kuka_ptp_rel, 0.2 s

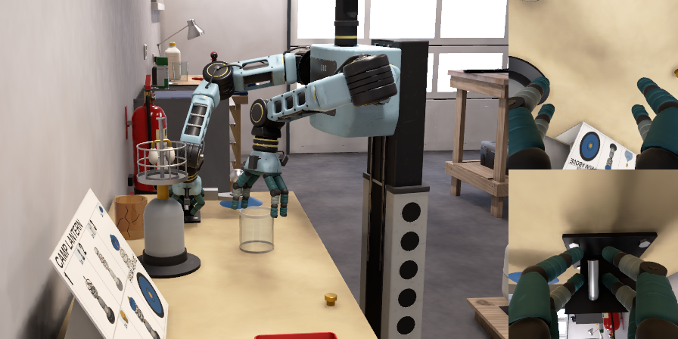R joints 85 16 -125 79 -99 87 -103, 460 -209 53, -7 -57 -82, 99 -16 3, 20, tips 18 -18 131, 19 18 131, -19 19 131, -19 -19 131. L joints 111 68 -127 136 -107 75 -163, 364 250 166, 13 10 -99, -60 80 0, 99, tips 19 58 131, 19 -57 131, -19 -57 132, -19 57 131. Torso joints 724. Base. Camera 783 1776 614, -25 -94 -22, -97 26 0

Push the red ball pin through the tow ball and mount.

R: PTP_REL {A1 0.33, A2 -0.29, A3 0.32, A4 -0.05, A5 0.34, A6 0.48, A7 -0.06}
R: GRIP(20.6)
L: GRIP(98.6)
